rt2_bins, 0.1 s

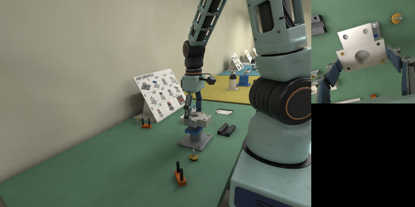R 320 -141 117, 1 1 -100, -1 100 1, 99. Base. Camera 36 484 400, 59 -75 -30, -80 -59 -8

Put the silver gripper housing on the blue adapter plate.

0 128 128 127 128 128 127 89 128 128 128
